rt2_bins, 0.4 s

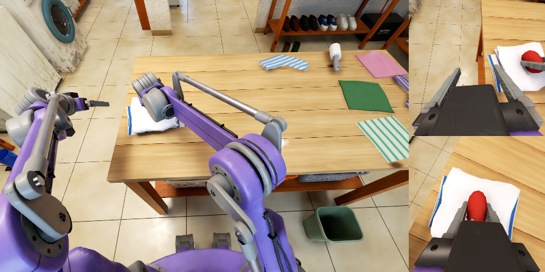R 580 193 64, 47 17 -87, 34 -94 0, 42. L 527 394 128, 65 -7 -75, 5 -99 13, 80. Camera 28 -3 670, 54 -2 -84, -5 -100 0

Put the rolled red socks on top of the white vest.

0 128 128 128 128 128 128 1 128 128 128 128 128 128 0
